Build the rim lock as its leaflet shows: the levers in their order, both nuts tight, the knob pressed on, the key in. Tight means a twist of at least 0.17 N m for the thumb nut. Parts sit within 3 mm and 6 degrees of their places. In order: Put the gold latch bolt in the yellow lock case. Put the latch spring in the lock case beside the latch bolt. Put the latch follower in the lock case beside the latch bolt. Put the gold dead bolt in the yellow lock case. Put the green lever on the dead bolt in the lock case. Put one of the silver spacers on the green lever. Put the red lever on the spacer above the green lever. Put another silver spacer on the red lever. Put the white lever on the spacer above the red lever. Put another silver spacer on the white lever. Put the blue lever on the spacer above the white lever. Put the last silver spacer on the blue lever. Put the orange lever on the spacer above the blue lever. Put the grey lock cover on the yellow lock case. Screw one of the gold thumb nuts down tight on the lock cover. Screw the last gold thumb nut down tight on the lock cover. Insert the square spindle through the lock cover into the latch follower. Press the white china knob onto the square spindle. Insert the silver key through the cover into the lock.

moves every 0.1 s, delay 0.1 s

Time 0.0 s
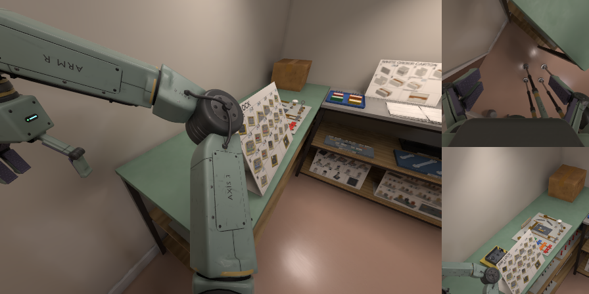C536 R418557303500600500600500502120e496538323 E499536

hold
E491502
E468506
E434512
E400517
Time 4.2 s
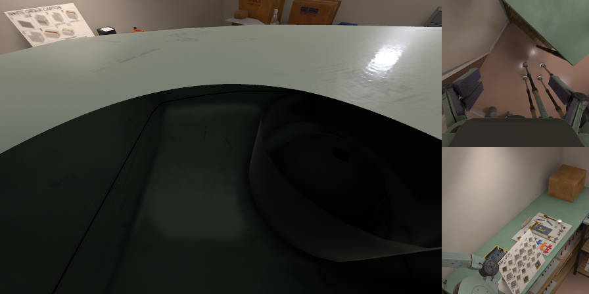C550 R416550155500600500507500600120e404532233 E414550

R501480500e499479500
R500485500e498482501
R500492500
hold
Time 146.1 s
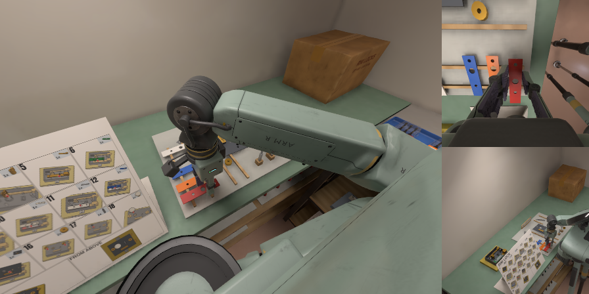C548 R490596302500600500550500414026e573550269 E470548

R500478500e500478500
R500478500e500478500
R500479500e500479500
R500480500e500479500
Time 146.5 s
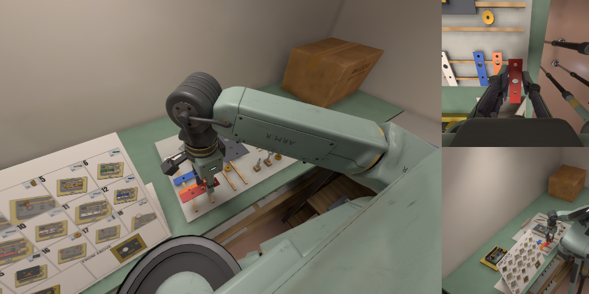C548 R490596302500600500550500414026e573550269 E470548

R500480500e500479500
R500479500e500479500
R500481500e500480500
R500488500e501484500
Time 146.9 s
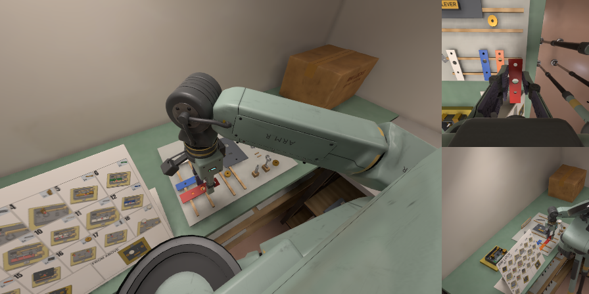C548 R490596302500600500550500414026e573550269 E470548

hold
hold
hold
hold
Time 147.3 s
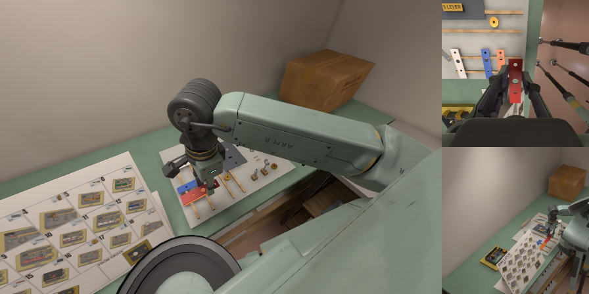C548 R490598302500600500550500414026e573551269 E470548

hold
R503500506500501501500
R506502514499503502500
R511504525499506503500
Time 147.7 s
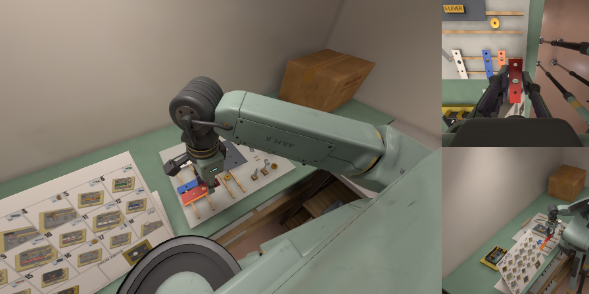C548 R491598304499600500549500413026e574553269 E470548

R514505535500507504500
R517506542501508505500
R519506545500509505500
R520506547500510505500
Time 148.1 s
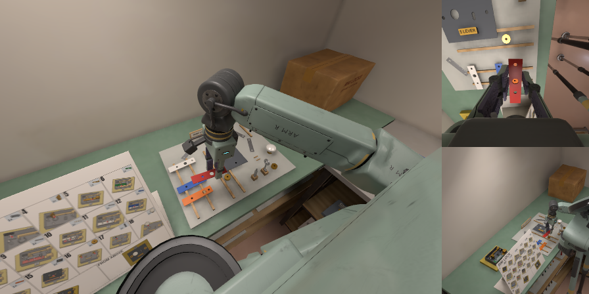C548 R498600320492600499538502408026e575559270 E470548

R519506547500510505500
R519507547500510505500
R519507546500510505500e497507512
R520507548499510505500
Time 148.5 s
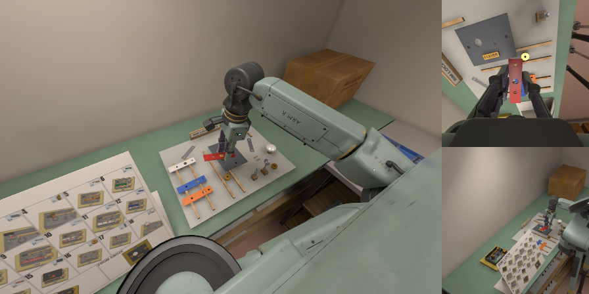C548 R506604340484599499525503403026e575564275 E470548

R520507547499509505500
R518509546499509505500
R518511545500509505500
R517516540500507504500
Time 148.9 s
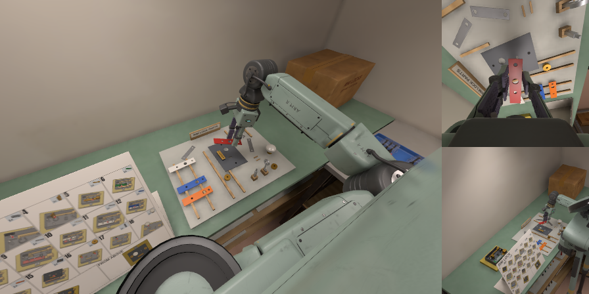C548 R514608359476597499512502401026e572568283 E470548

R516522534500505502500
R514527529
R514530524
R510528516501500500500
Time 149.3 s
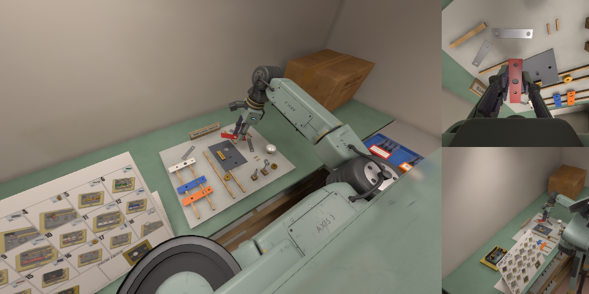C548 R520618371474597499507501400025e569574289 E470548

R506524509
R502517504
R500509501
R500504500
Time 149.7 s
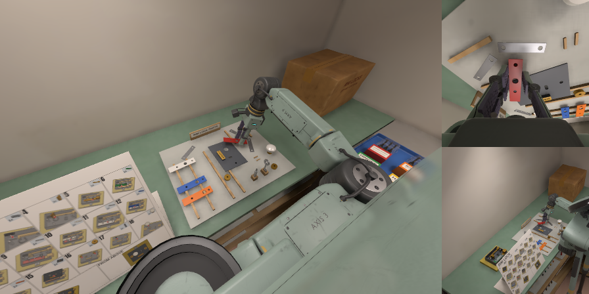C548 R522626373474597500507502400025e569577289 E470548

R500501500
hold
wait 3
R501500500500500501500
R502501500499499502500
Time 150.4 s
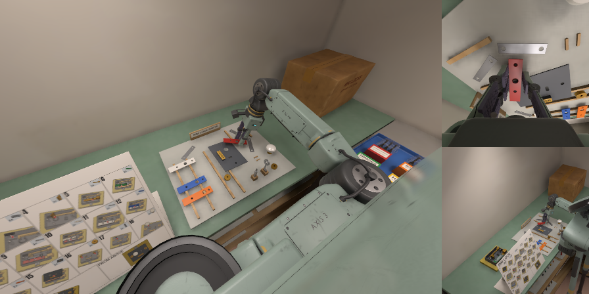C548 R522626373474597500507502400025e569578289 E470548

R503502500499499503500
R503503500
R504502500499501502500
R505501501499503501500
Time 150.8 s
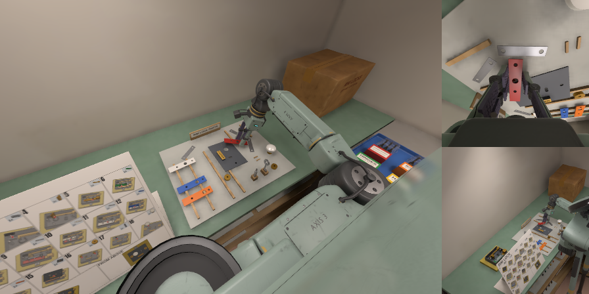C548 R523627373471596499508501400025e569579289 E470548

R505501503500506501500
R505500503500508500500
R505500503500509500500
R506500503500510500500
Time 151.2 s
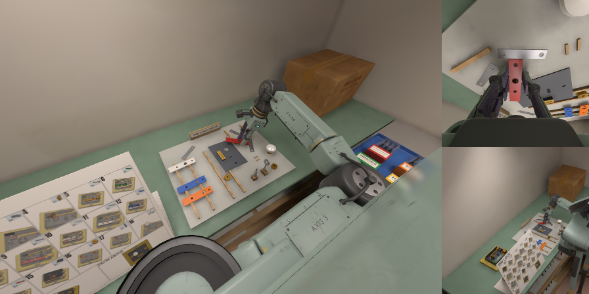C548 R525627375470595501499500400025e570579288 E470548

R505500502500509500500
R504500502500507500500
R502500501500504500500
R501500501500502500500
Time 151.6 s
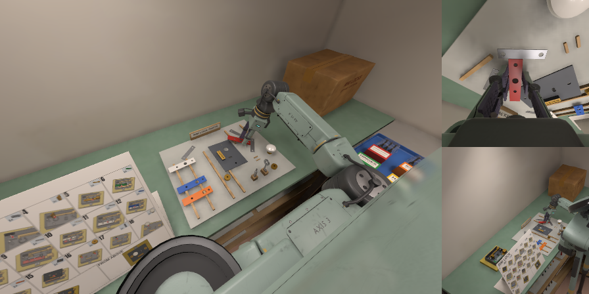C548 R527628376470595504488500401025e570579287 E470548

hold
hold
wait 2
R502499500500502500500
R503499500501504500500
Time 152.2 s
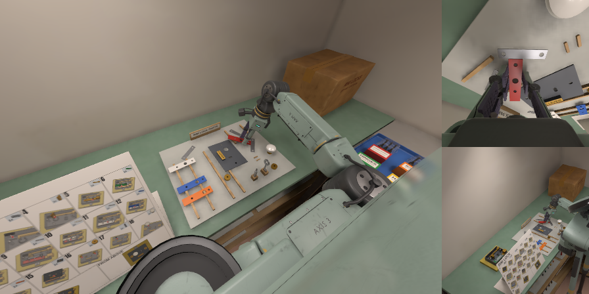C548 R527628376470595504487500401025e570579287 E470548

R505500501501507500500
R506500501501510500500
R507500501500513500500
R508500501500514500500
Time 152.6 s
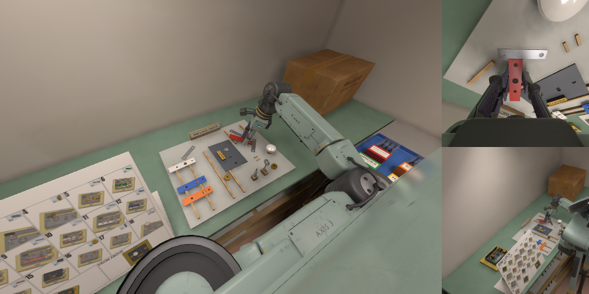C548 R529628376471595509475501403025e572579284 E470548

R509500502500514500500
R509500501500514500500
R508500501500513500500
R507500500500512500500
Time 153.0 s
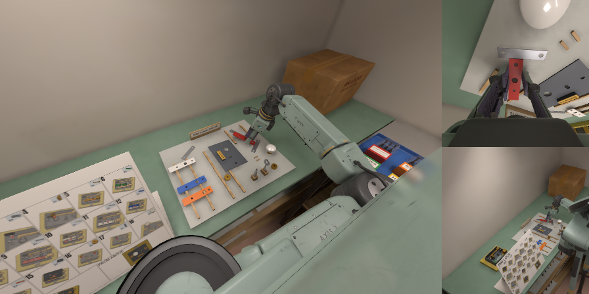C548 R533628376474595514456501410025e573578281 E470548

R506500500500509500500
R504500500500506500500
R502500500500503500500
hold
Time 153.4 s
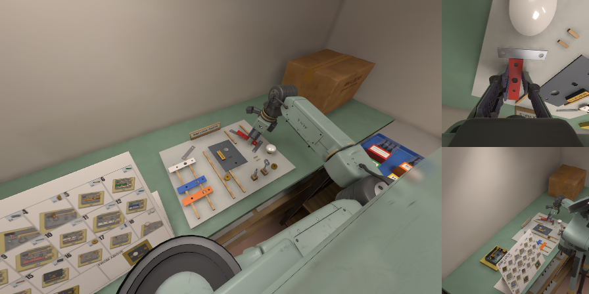C548 R535628377476595517446501416025e574578279 E470548

R500500500
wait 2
R499498501
R499496501
R498493500500498500500
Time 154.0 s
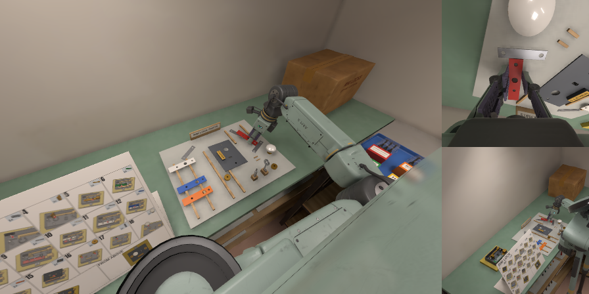C548 R535627377476596517446501416025e574577280 E470548

R497491499500495499500
R497493496500491498500
R498496494500487498500
R499498492500484498500
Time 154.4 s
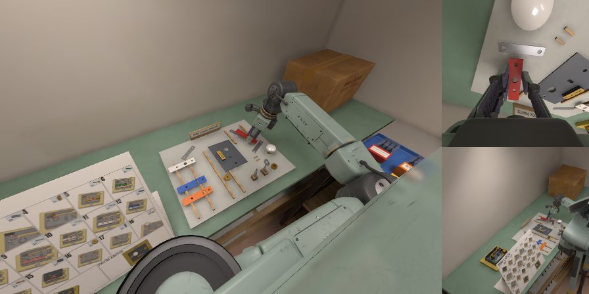C548 R534624376476596515453502412025e574576280 E470548

R499499491499482497500
R499500490499482497500
R498500491499482498500
R498499491499482498500
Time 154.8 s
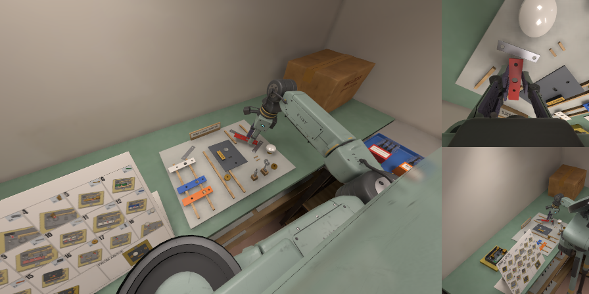C548 R533624372477597508477503403025e573575281 E470548

R498499491499482498500
R499499490499482498500
R499500490499482499500
R499500490499482500500
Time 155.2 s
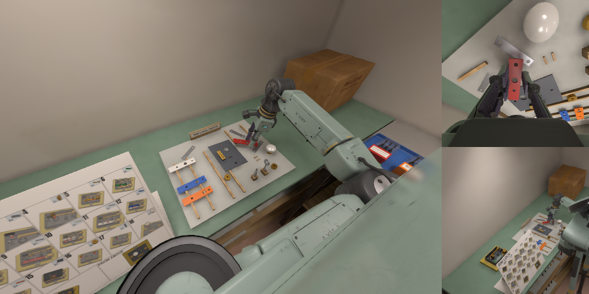C548 R533624368478598501503502400024e573575282 E470548

R499500490499482500500
R499499491499482500500
R498499491498482500500
R498500491498482500500
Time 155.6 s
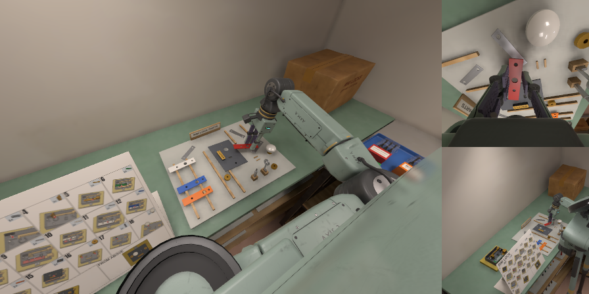C548 R532624364479598494529501404024e572575282 E470548

R499500491499483500500
R499500491499483501500
R499500491498482502500
R499500491498482502500e499494501
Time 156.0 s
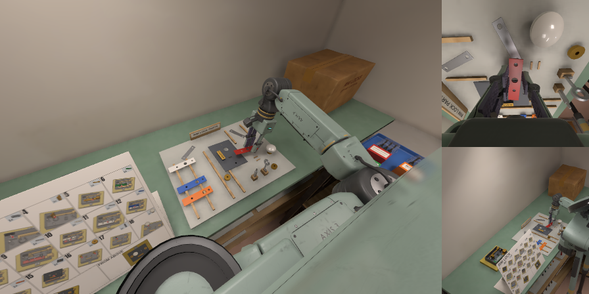C548 R532624360480597487552500415024e572576283 E470548

R499499491499482502500e499487501
R499499490499482502500
R498499491498483503500e499488500
R498502491498484503500e498486501
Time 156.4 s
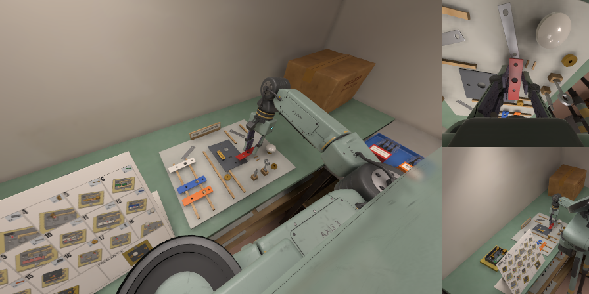C548 R531624357482596481572500431024e572572283 E470548

R499501494499486502500
R500504496499490502500
R501506499499495501500
R501507500
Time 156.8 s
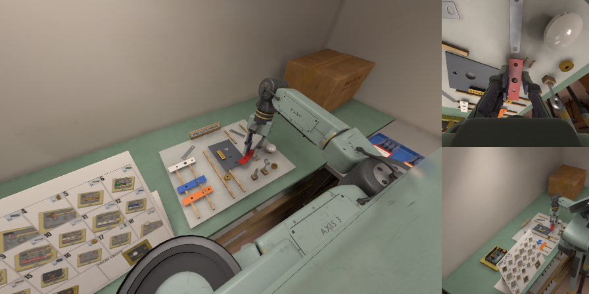C548 R531624354482595476583501444024e571570284 E470548

R500504500
R500502500
hold
hold
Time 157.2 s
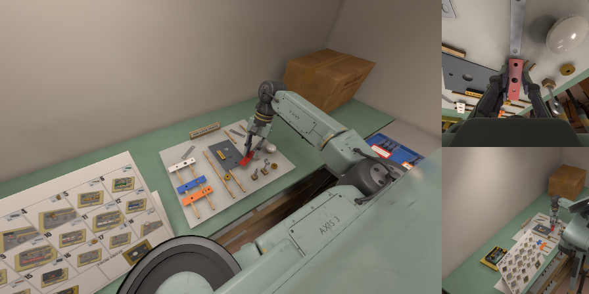C548 R531626354483595475584501445024e571570284 E470548

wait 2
R502500500501500500500
R505500501503500499500
R509500502505501498500
R512500503507502497500
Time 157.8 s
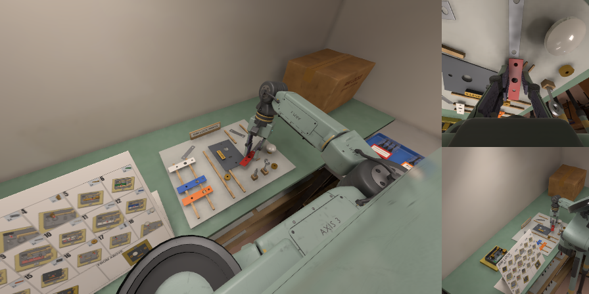C548 R532626355484596478584502445024e572570282 E470548

R515501503508503496500
R516501503509503496500
R515501503508502496500
R512501502507502497500
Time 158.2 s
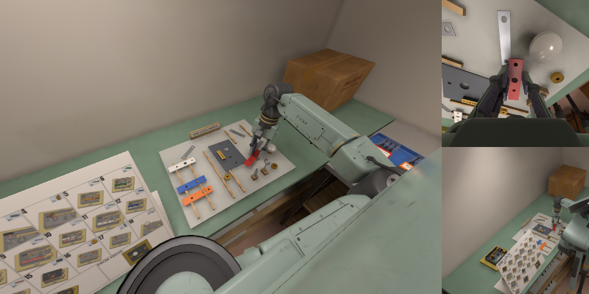C548 R538627356488599490581504442024e575569276 E470548

R508501502505501498500
R505502501
R502502501501500499500
R501502500
